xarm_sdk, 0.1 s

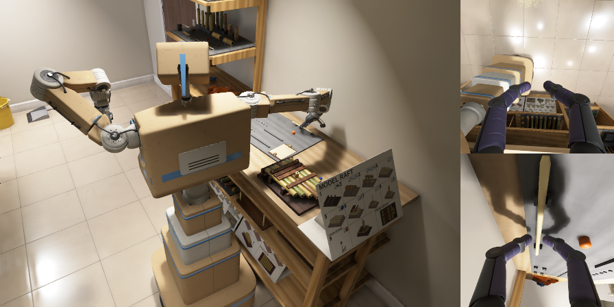R 196 -769 31, 51 -1 -86, -18 98 -12, 17, tips 0 -17 146, 0 17 146. L 310 289 190, -4 7 -100, 99 16 -3, 20, tips 0 19 146, 0 -18 146. Base. Camera -990 344 1010, 71 -37 -60, -46 -89 1
right.set_servo_cartesian([195.7, -768.9, 30.9, -171.8, 29.7, -165.2])
right.set_gripper_position(114)
right.move_thumb(0.0, -16.9, 145.8)
right.move_index(0.0, 16.7, 146.3)
left.set_servo_cartesian([310.0, 288.9, 189.8, -178.5, -4.2, 99.4])
left.set_gripper_position(137)
left.move_thumb(0.0, 18.6, 145.9)
left.move_index(0.0, -18.4, 146.5)
base.move(0.0, 0.0, 0.0)

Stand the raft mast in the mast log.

right.set_servo_cartesian([195.1, -769.0, 25.8, -171.7, 29.6, -165.2])
right.set_gripper_position(118)
right.move_thumb(0.0, -17.1, 145.9)
right.move_index(0.0, 17.1, 146.4)
left.set_servo_cartesian([310.0, 288.7, 189.8, -178.5, -4.2, 99.4])
left.set_gripper_position(136)
left.move_index(0.0, -17.9, 146.4)
